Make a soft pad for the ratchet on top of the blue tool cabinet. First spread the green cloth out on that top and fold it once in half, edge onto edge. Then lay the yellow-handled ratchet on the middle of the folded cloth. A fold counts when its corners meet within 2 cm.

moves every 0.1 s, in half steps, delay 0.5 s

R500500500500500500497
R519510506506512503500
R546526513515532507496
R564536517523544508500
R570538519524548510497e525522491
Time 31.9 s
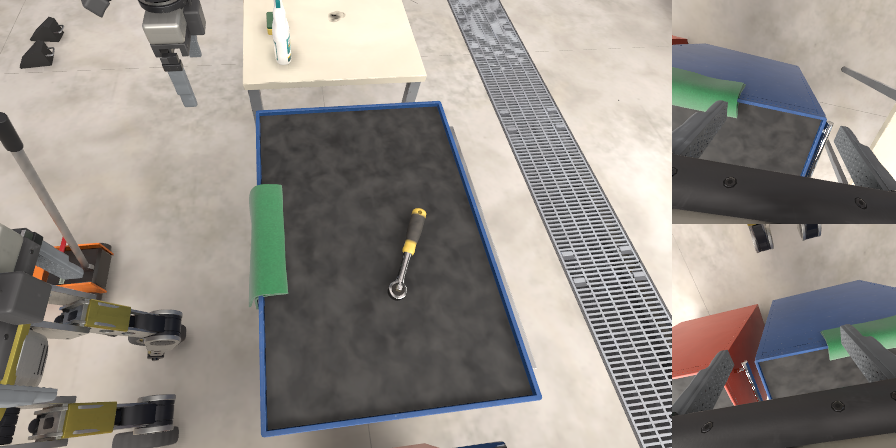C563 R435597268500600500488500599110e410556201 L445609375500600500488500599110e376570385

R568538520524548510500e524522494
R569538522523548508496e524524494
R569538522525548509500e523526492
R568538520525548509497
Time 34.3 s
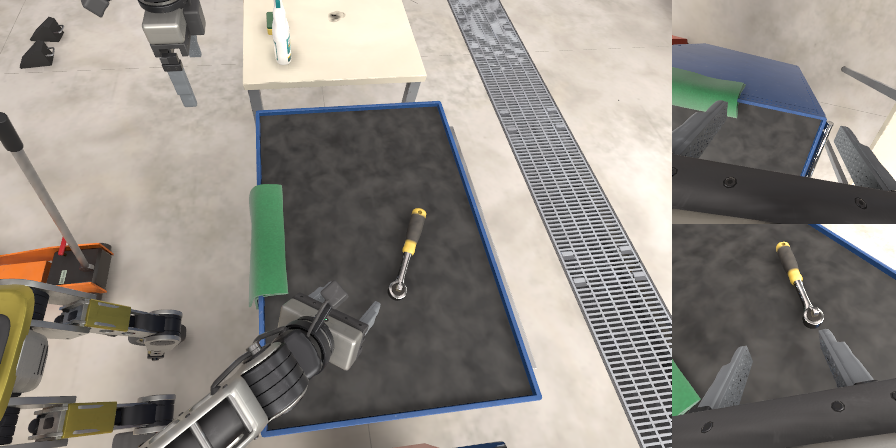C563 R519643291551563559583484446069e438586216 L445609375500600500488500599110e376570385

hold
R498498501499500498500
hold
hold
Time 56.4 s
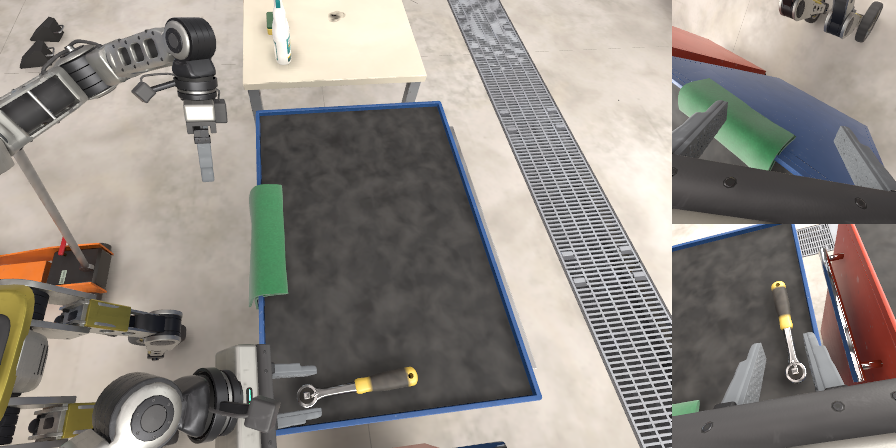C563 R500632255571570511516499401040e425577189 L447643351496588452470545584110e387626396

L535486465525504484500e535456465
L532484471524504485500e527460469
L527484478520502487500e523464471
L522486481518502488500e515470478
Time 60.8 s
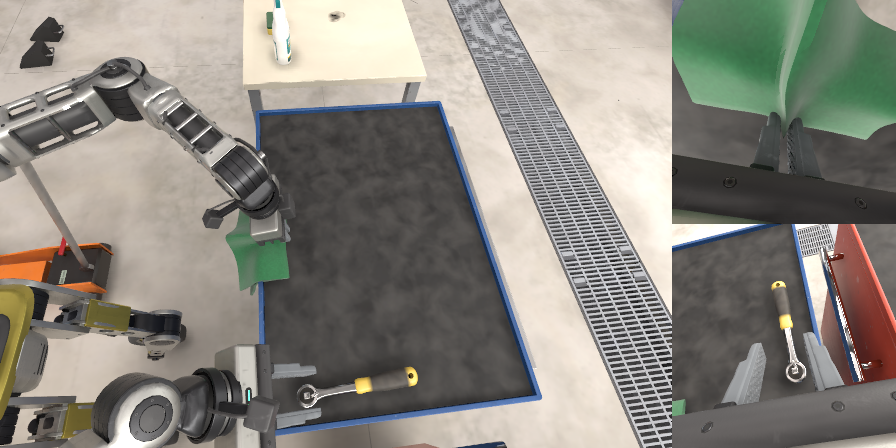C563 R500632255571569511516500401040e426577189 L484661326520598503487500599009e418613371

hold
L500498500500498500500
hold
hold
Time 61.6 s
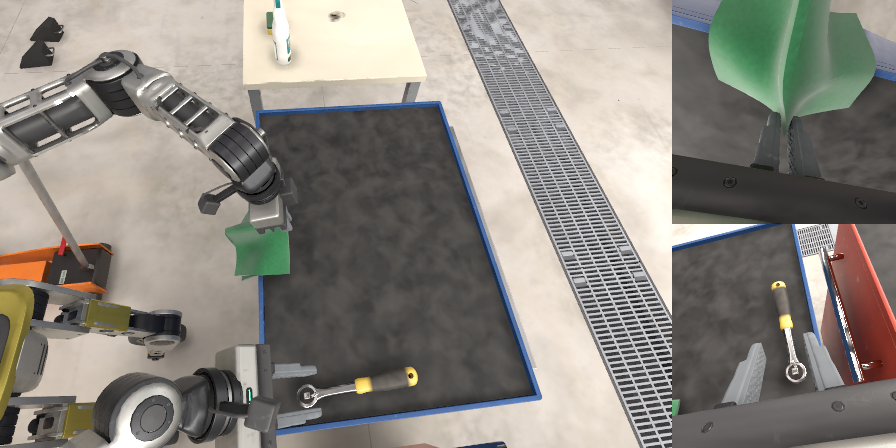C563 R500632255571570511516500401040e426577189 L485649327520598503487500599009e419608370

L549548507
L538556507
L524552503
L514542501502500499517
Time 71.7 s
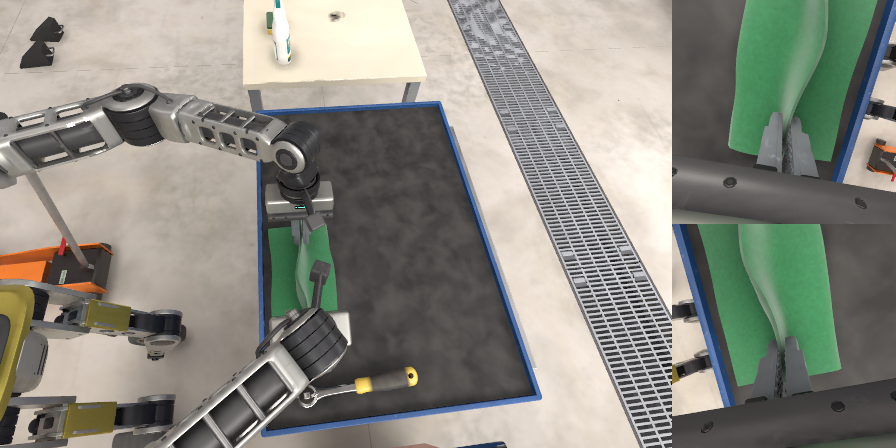C563 R497657283494595530599502512005e443606222 L492657323501597476401498489006e424615359

hold
L500500500
hold
hold
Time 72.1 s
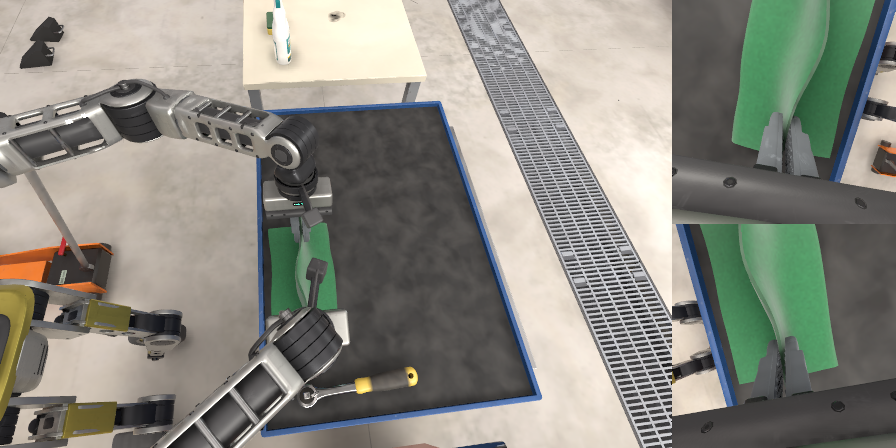C563 R497656283496595531599500512005e443604220 L492656323503597476401500489005e424614361

R524480503501500481500 L524482503502500483500
R551466506504500461500 L551466506505500468500e495476507
R566472507506500453500 L566472507504500461500e499484503
R571492509507500455500 L573492508504500461500e500502500
R571512509505500463500 L569512510503500469500
R561522508504500470500 L561520508503498476500
R551528506503500476500 L553530505503498480500
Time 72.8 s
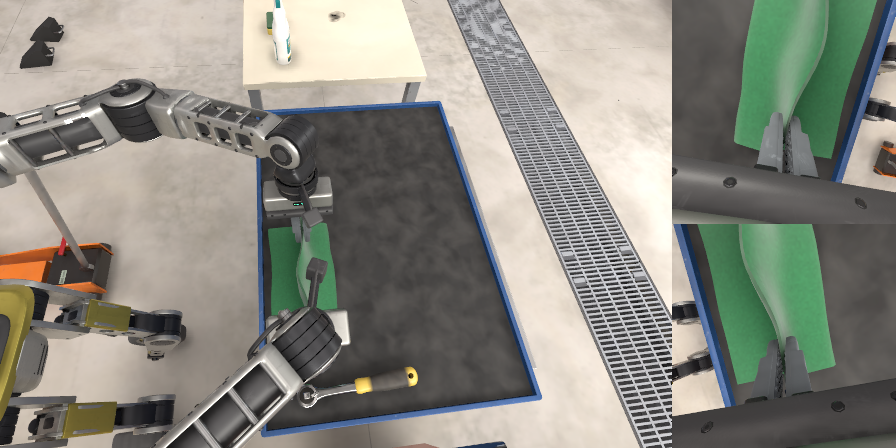C563 R500653284505595531599491512005e442601219 L496653323511597477401508489005e424612361

R544528506501500481500 L544532506502500483500
R527520503 L525522504
R510508501
hold
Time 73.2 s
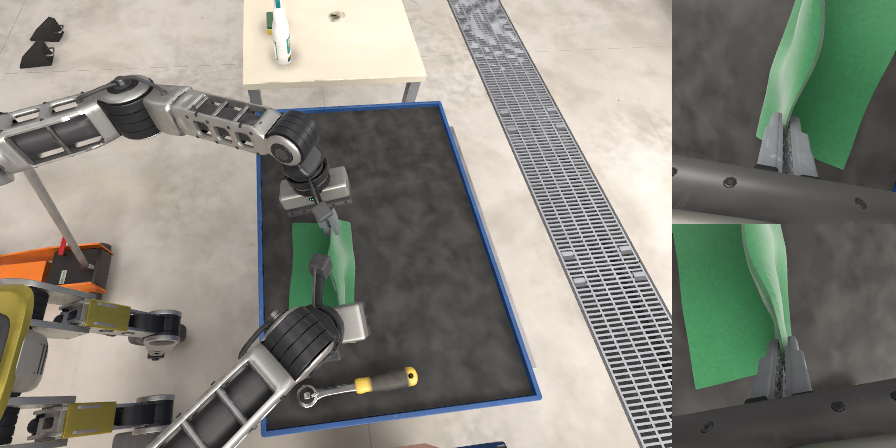C563 R513651285530589535593464511005e443602218 L509652325532593479405530489005e424613360

L500500500
hold
hold
R499502498502500499510 L500500500500500500510
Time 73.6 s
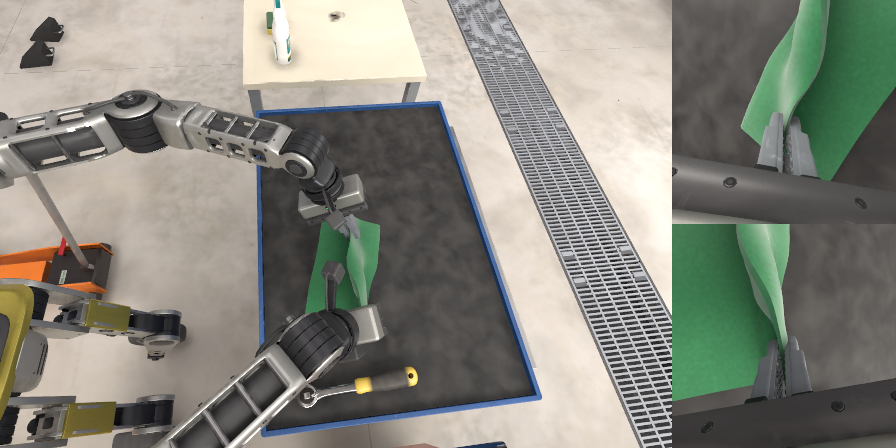C563 R522657286541584536587452511005e443606221 L518658326542589480409540489005e426616356

R502502499502500499509
hold
L500500500500500500497
hold
hold
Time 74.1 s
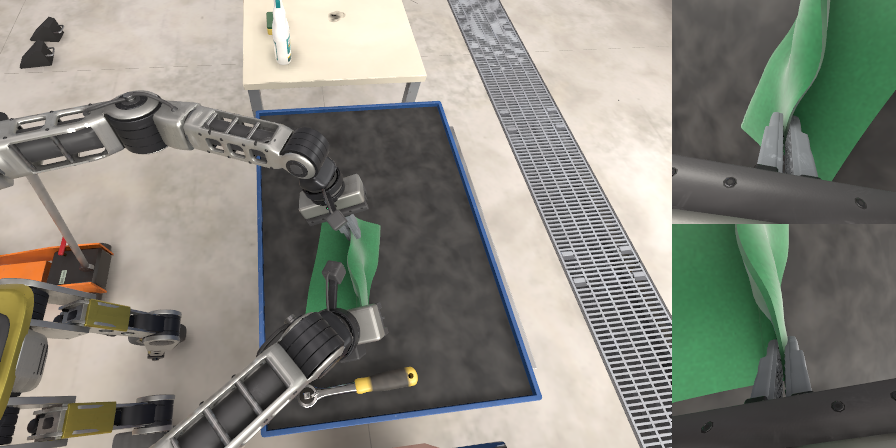C563 R522657286541584536587452511005e443607222 L518658326542589480409540489005e426616356

hold
hold
R508498502500500496509 L510498501502500495511
R527494503501500486500 L529494503501500486500
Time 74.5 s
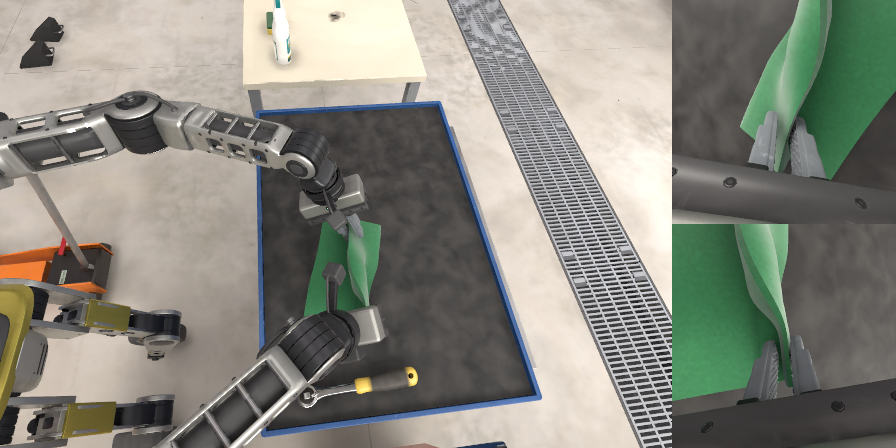C563 R523657286542583537587452510014e443607221 L518658326542589481409540489012e426616356

R541492505502500478509 L541492505501500481509
R546492505502500478500 L547492506503500480500
R547490506504500477508 L547490506504500477509
R547490506503500476500 L546490505504500477500
R539476504502500478505 L538478507503500480505
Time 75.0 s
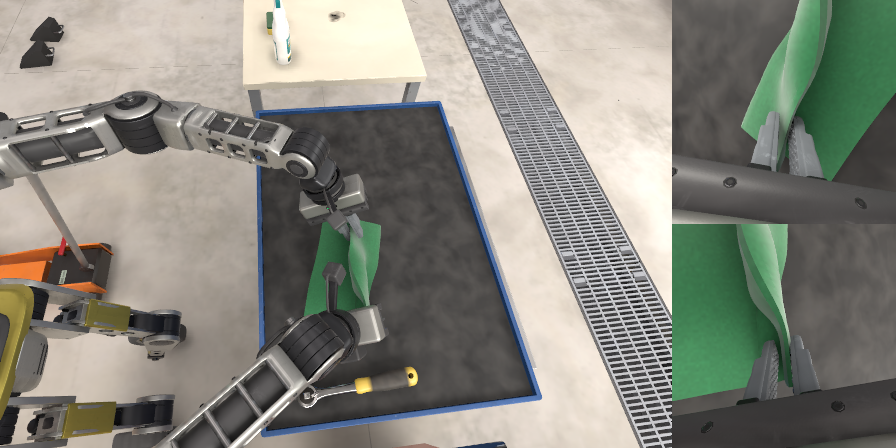C563 R524656286544582537586449510023e443607222 L519657326544588481410543490023e426617355

R520448503503500485500 L520448503501500486500
R504438500501502490500 L505438502501498490500
R497464499 L497464499
R500492500500500500500 L500494500
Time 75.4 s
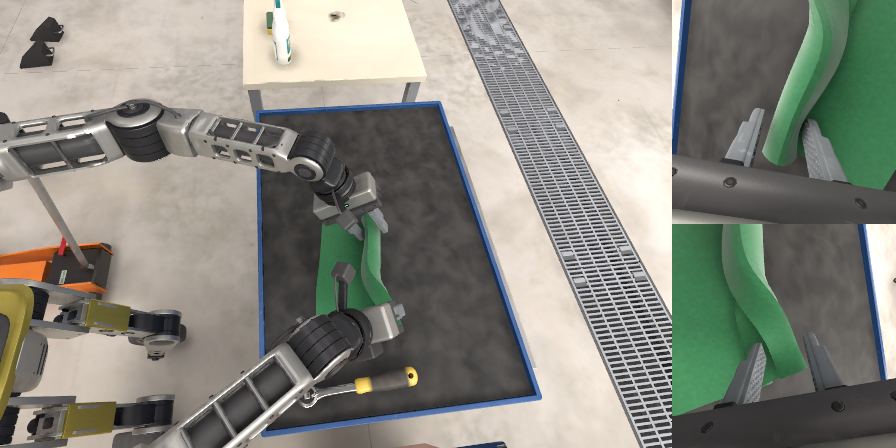C563 R533655288555574538577437509040e443609225 L528656327556581482417555490040e427617352

hold
hold
R493504504513508511507 L497502495486492503507
R490510508523518522515 L498508492473484508514
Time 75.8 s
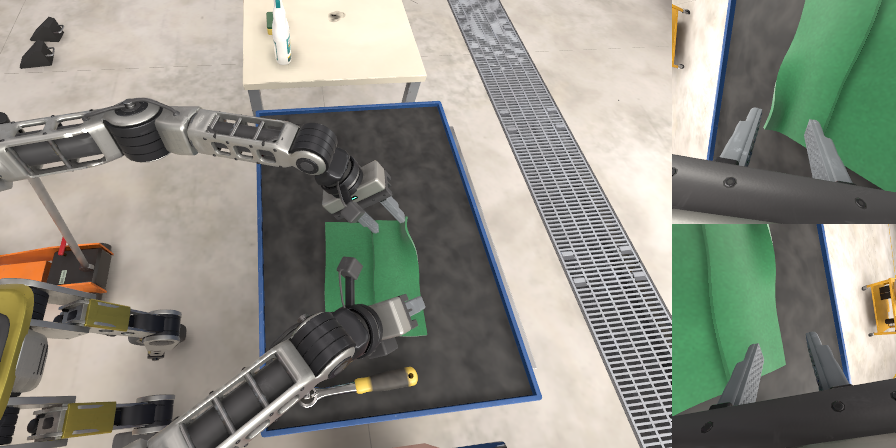C563 R537645288565566538569428508045e443606226 L533646327565574484424564491045e427614352

R491514505526520527500 L498512492467480511500
R489512506526520527507 L498510488467480511508
R491510505528520526500 L496508489467480511500
R489510506528520526507 L497508490467480511507
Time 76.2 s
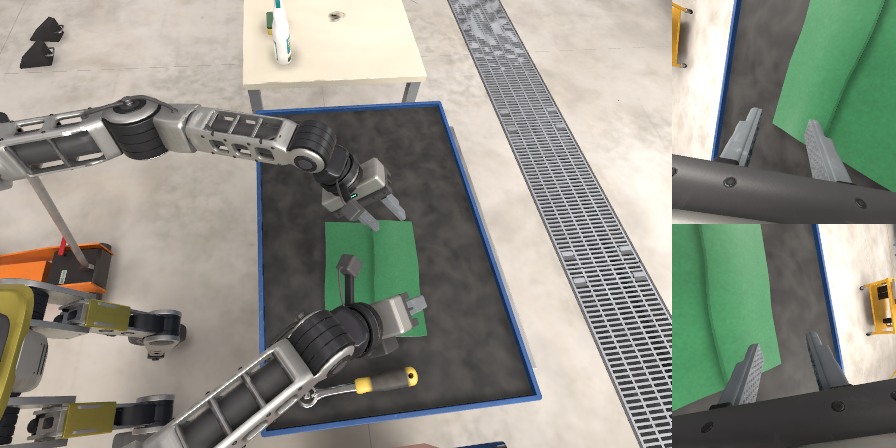C563 R537645288564566539570429507047e443607226 L533646327565574483424564490050e427614351

R489512506526520527500 L498510492469480510500
R491512505526522527507 L499512489469480510507
R492518507527520529500 L500516491467482511500e498506501
R494524506526518527500 L501520493469484510500e500508500
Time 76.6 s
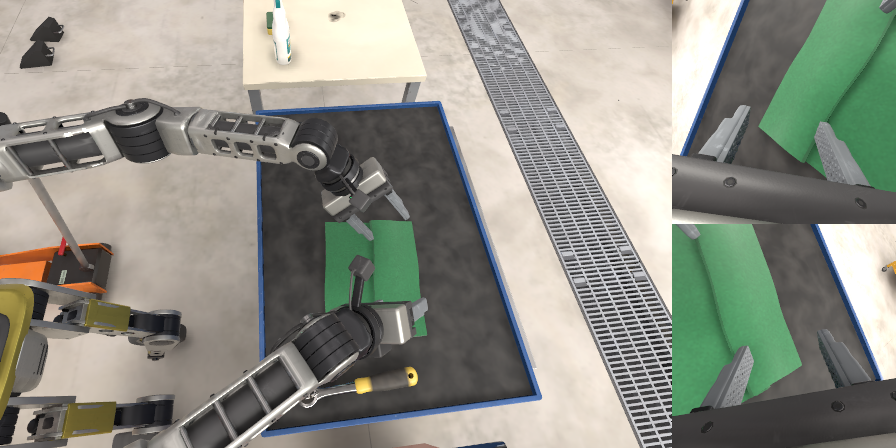C563 R536647289558570543580442485067e443608227 L532647325562574476423554467067e428616351

R497534504518512520500 L505530497478488510500
R503540501509506513500 L506540499486494508500
R504532500506502506500 L504532498493498504500
R501520502502500504500 L498520501497500504500
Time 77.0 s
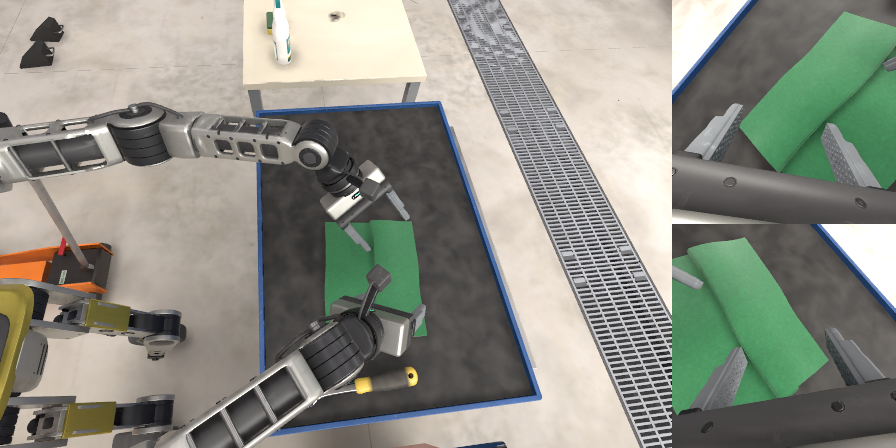C563 R533649290551571549586465462081e443610227 L532650323561573467426537444081e428618351

R493508499503500505500 L488510500496500505500
R486508499505500509500 L478510498491500509500
R486508496505500509500 L475512500489500513500
R485508497506498511500 L474512498489502513500
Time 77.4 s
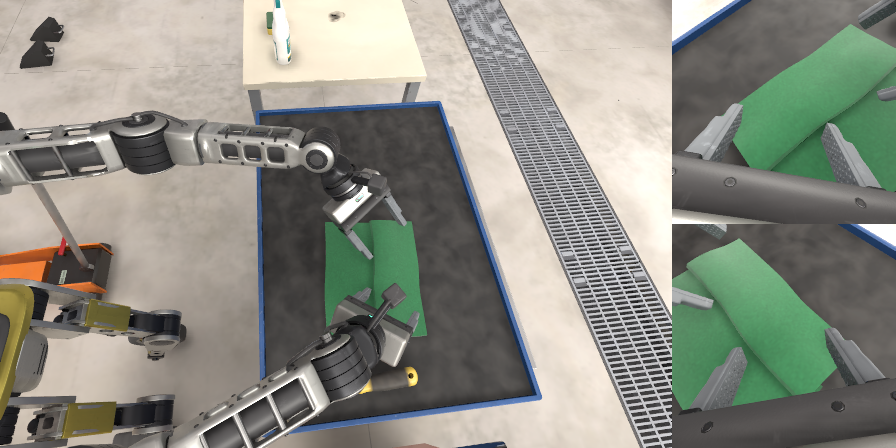C563 R533656291544571554585485450081e443616232 L533656322559570460429520432081e428620347

R483508498506498511500 L474512498489502513500
R483508498503498510508 L474510498491502512508
R485506497501494506500 L478508498496506509500
R487506498501490502510 L484506500499510503515
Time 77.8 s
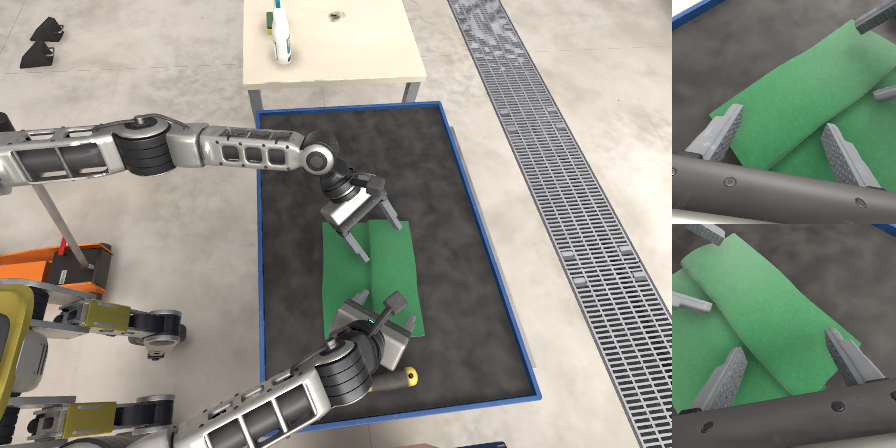C563 R532659291541571557586490450081e443617231 L530658322556571457429514431081e428622349

R490506499501488502500 L488506500501512502500
R490504499498486501507 L488506500501514502513
R488504500498486501500 L488506500501514502500
R489504497498488501507 L488506500501514502507
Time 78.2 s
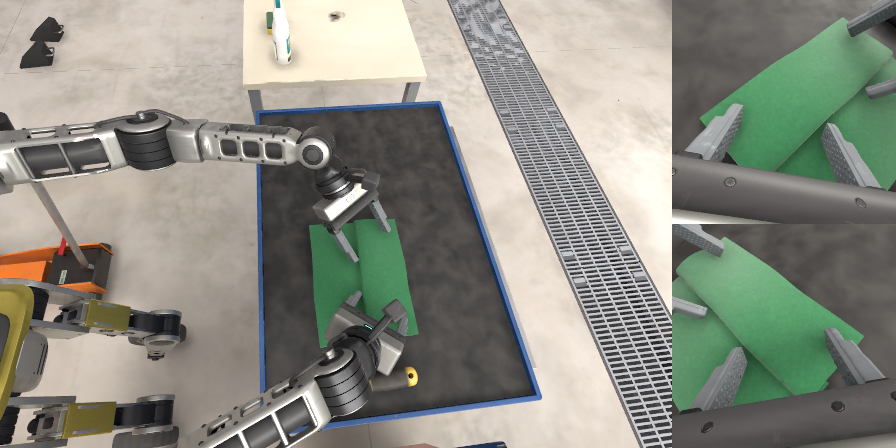C563 R528660290536572560587499450086e443618227 L525660321549571450428501431081e426624353

R489504497498488501500 L487506498501514502500
R490504499497486499500 L490504499502512499500
R488498502492488490500 L489500497510512492500
R484492504488488482500 L485494494517512486500
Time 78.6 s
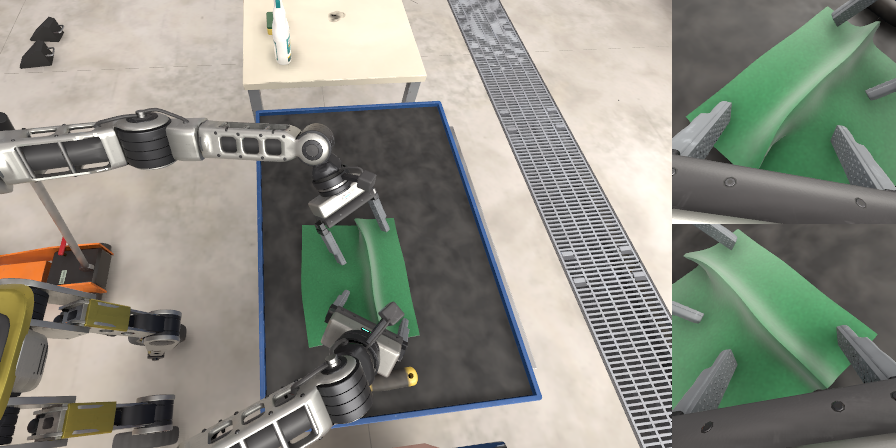C563 R526660290530572563591500457103e443618227 L522660321544571446422500437103e426624353

R481494503486488483500 L482494492520512487500
R480498504484488488500 L479498491517512493500
R479500503485488494500 L479502491513512500500
R479498503487488498494 L477500492513512502495
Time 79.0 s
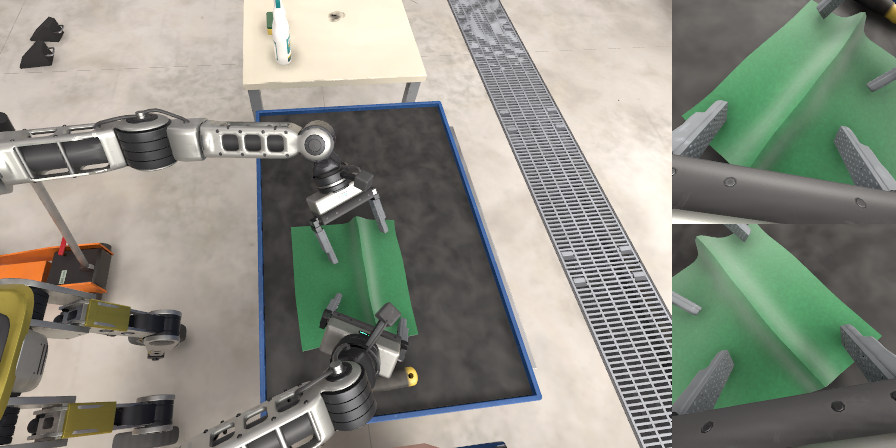C563 R524660290524572565594499466110e443618228 L520660321539571442417501445110e427624352

R482476501491490500500 L482478496511510503500
R482454496492492502485 L481454503509508504491
R463456486485488506500 L460456506515512510500
R438476479476480511492 L435476510526518518491e495466516
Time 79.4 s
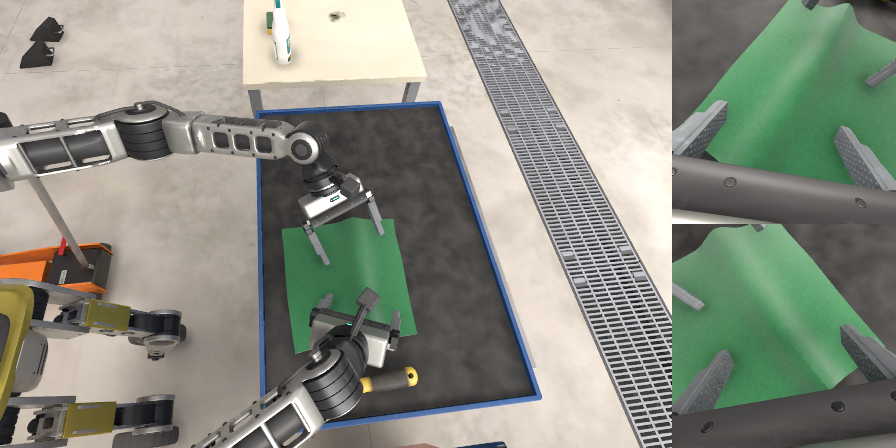C563 R520658291527575561596486475110e444616220 L517658319540575447413514453110e424625359

R427488476472476515500 L424490512530522522500e493464517
R426492472472476515491e497466490 L422492511530524522491
R426494472471476514500 L420492512531524524500
R431492474473478513500 L424492512529522523500
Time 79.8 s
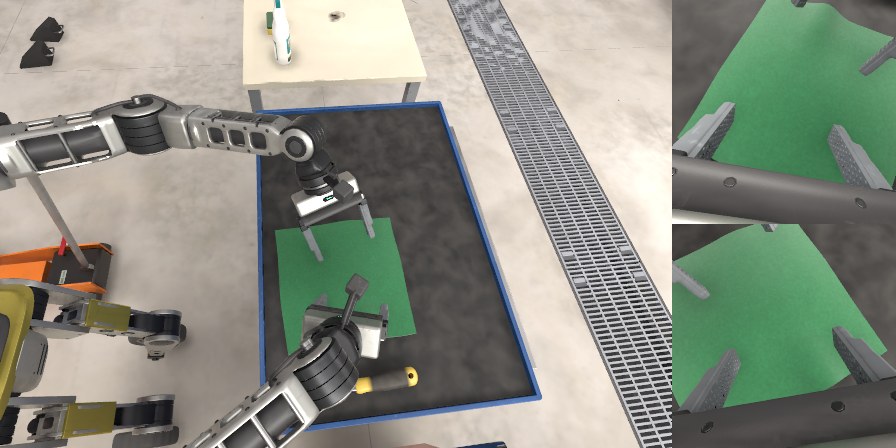C563 R516653291522579557597485482095e444611219 L512653318535579450409515460096e424622360

R457496485482486510500 L454496507517514514500
L485500501506506506500
R498502501 L498502501
hold
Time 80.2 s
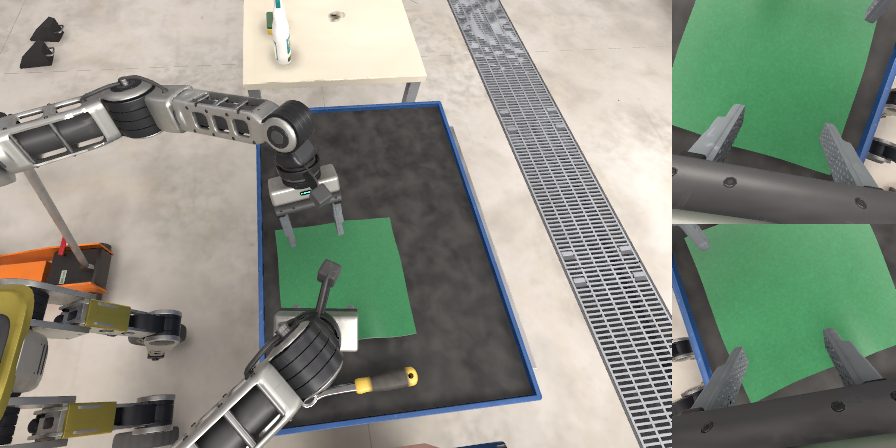C563 R501649286506590543600493501078e443604215 L497650321516592464403508477078e422615364

hold
R511532499499494498500 L504534495501494497500
R521562497501490497500 L509564491501490497500
R517564498 L508564493
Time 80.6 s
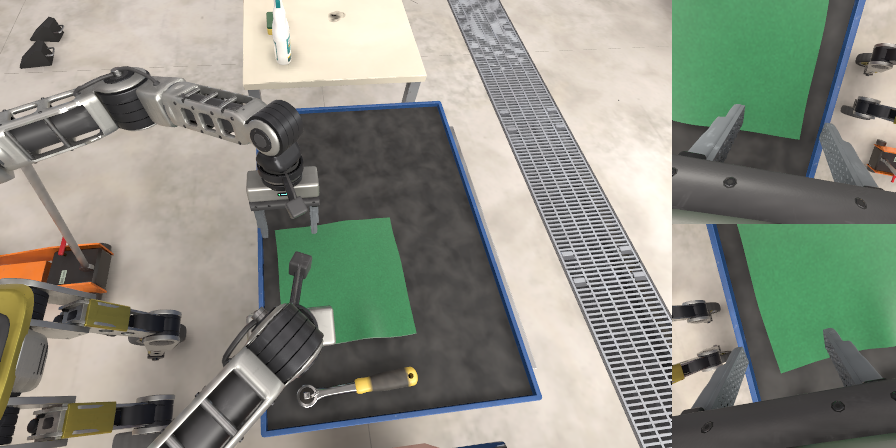C563 R492648282497595531599500512078e442600215 L487648322503597476401500488078e422612365

R506544499 L504544498499498498500
R500524500 L497524499
R500512500499500498484 L498512501500500500484
R495506498 L496508500
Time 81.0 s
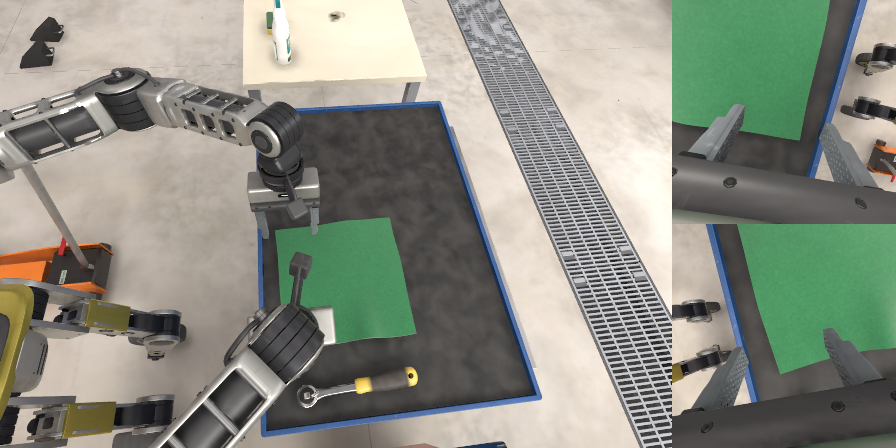C563 R493653282496595530599499515078e443604216 L487653322504597476401501486078e421616365

R489504497500500500477 L488508500502500499468
R486504499 L484506500
R486506499500500500490 L485506497501500502490
R485506497500500500490 L485506497499500503490
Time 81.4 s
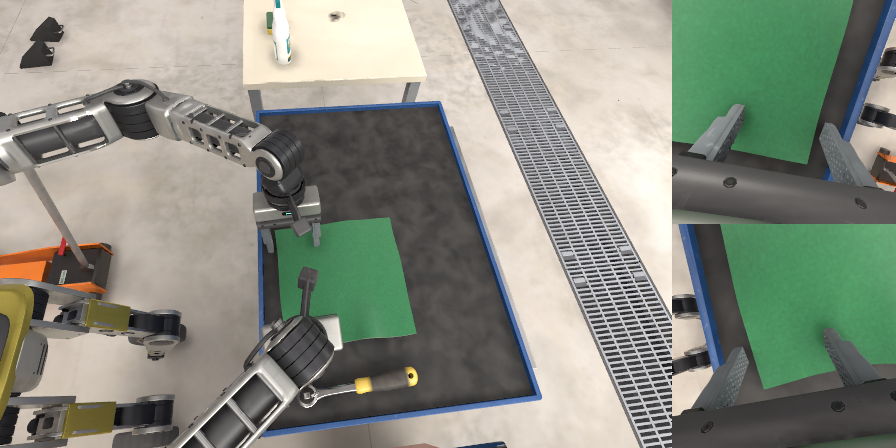C563 R494661282496595531599499516078e443607216 L488661321506597476401502484078e421619366

R486504496498500501490 L485506497499500503490
R485504497498500501490 L486506499501500502490
R487506498499498503490 L486508499501500502490
R496504497501500502490 L496506500501500502490
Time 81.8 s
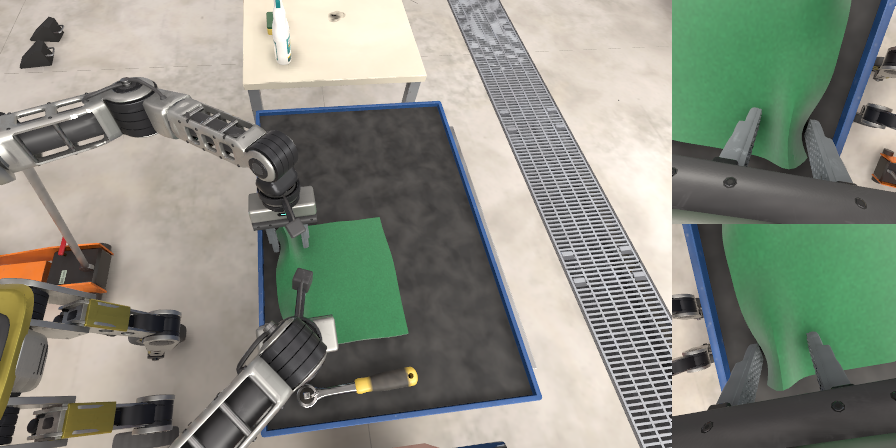C563 R493661282498595531599497516046e443607213 L486661321508597477401504484046e420619368

R505504502501500502491 L505506502499500503492
R507498501498500501492 L507500501499500503492
R504490500498500501495 L504492503498500501493
R503470501499500503500 L503472501499500503500
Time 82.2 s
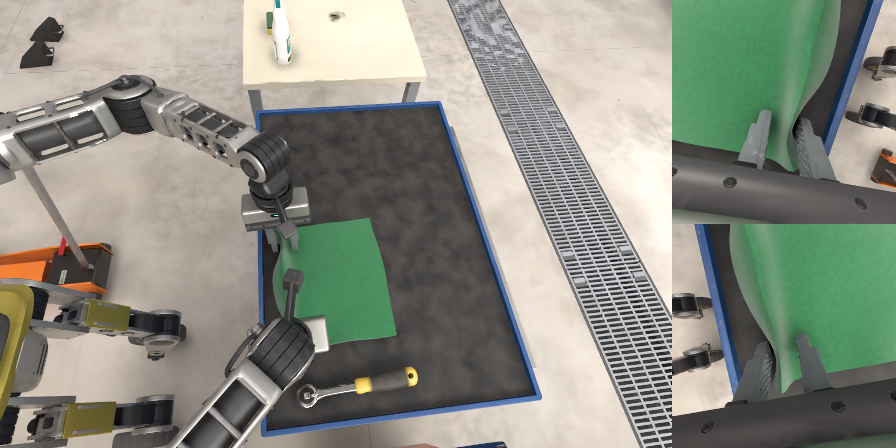C563 R490661281499595531599496516027e443606210 L484661320508597477401504484026e419620370

R504452503500500504500 L503452501
R505444502500500504500 L504442500500500504500
R504450500 L504448500
R502468499499500503490 L504468500499500503500
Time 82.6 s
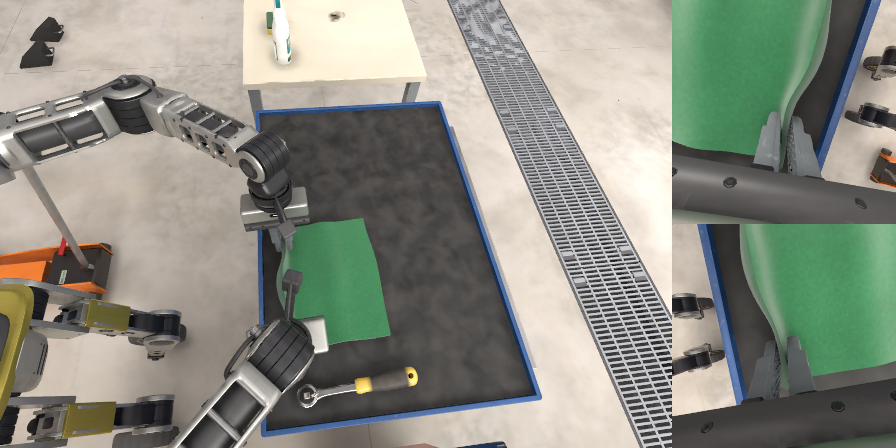C563 R490661281498595531599496517009e443606211 L484661320507597477401503484009e419620370

hold
hold
hold
hold
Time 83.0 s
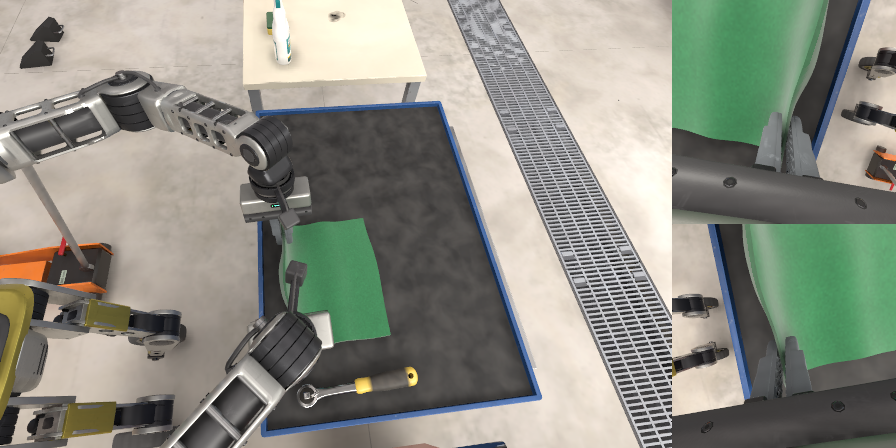C563 R491652281496595531599499517006e443603213 L484652321505597476401501484007e420616368

hold
R516500505 L515500507
R532498508499502498500 L532498512
R537500509500502496500 L540498510500502496500
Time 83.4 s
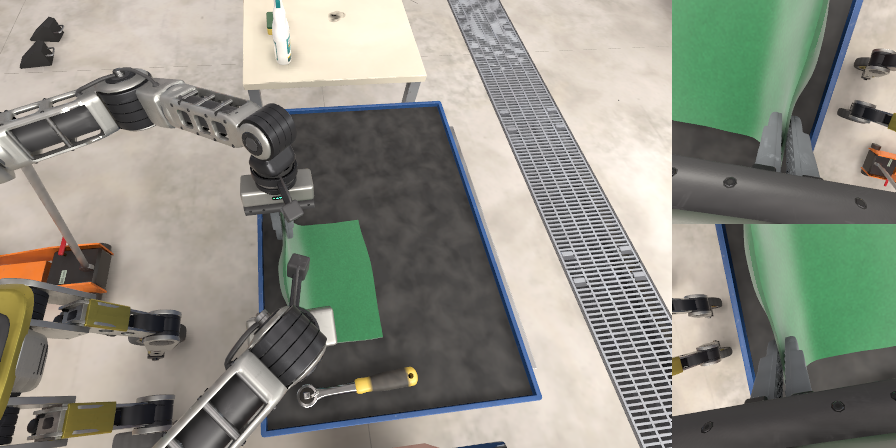C563 R491648281495595531599500517005e442601214 L485648321504597476401500484007e421614366

R538500507501502490500 L539500508502502492500
R538504507502500483500 L538502507503500489500
R540508506504500477500 L540508506502500487500
R538512507504500477500 L538514507503500485500
R537516505505500477500 L535518506502500483500e497502504
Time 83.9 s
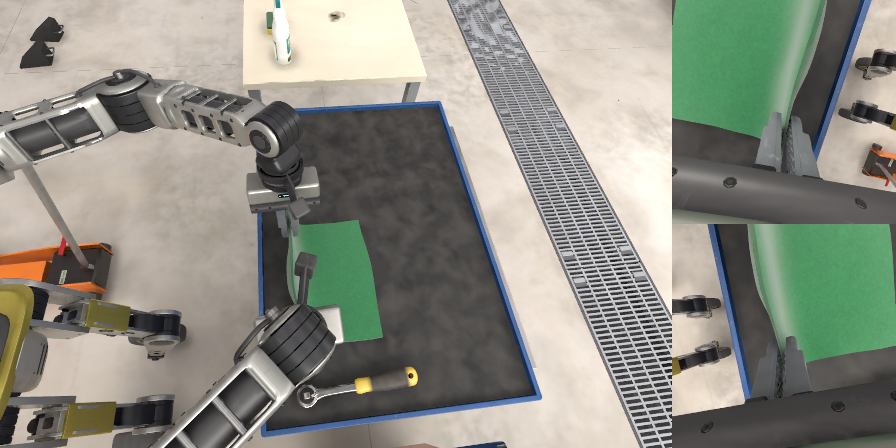C563 R495648282495595530599500516005e443602219 L488648322504597476401500483007e422613364

R531524506504500475500 L530524504502500483500
R527526503505502477500 L525524504503500485500
R515516503503500485500 L515518503501500490500
R505504502
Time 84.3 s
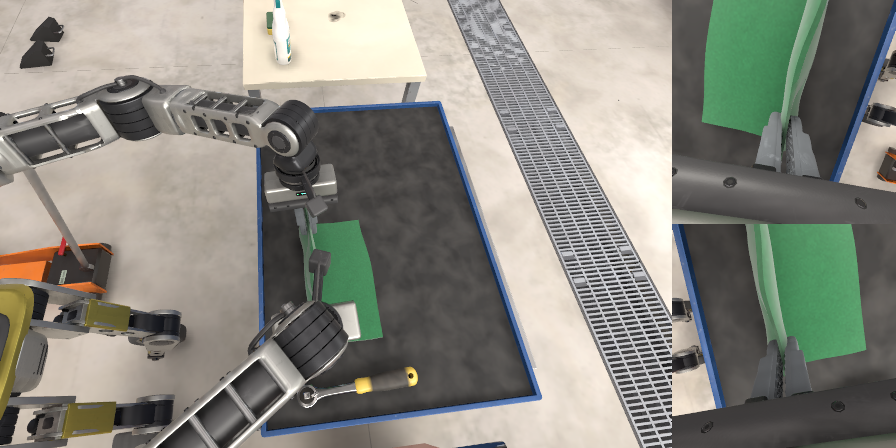C563 R503649284506595532598489516005e443603222 L497649323511597477401507484007e425612359

hold
hold
R512508500 L513510502
R522514502500502500510 L522518506500500500507
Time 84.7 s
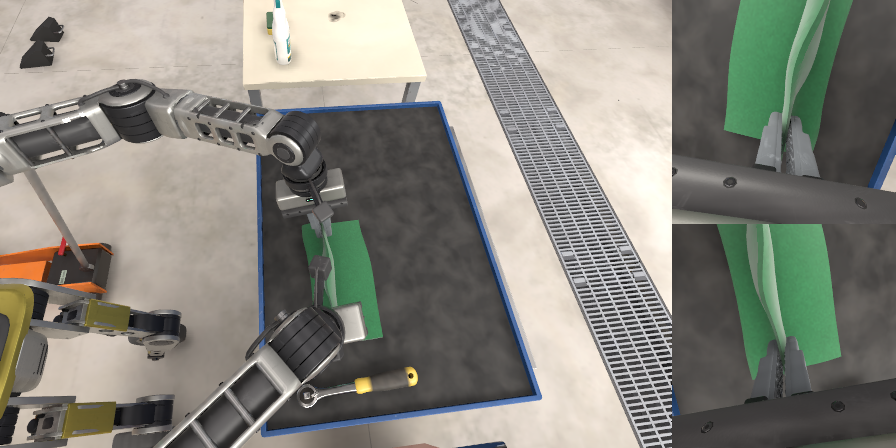C563 R510653285522591535595472515005e443605218 L503654324522595479403519485007e424614360

R517512502500502500509 L516514505
hold
hold
R502498499501500497509 L503500501502500499509
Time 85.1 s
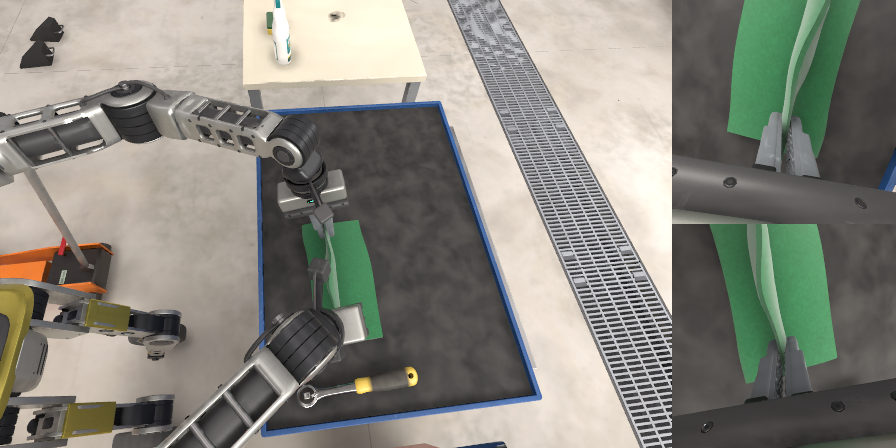C563 R510654285524591535594470515005e443605218 L504654325524595479403521485007e424614360

R517494502501500493500 L518496504502500495500
R532490505501500486518 L532490505502500487509
R539488508502500483500 L538486507503500485500
R540486506502500483508 L540486506503500485508
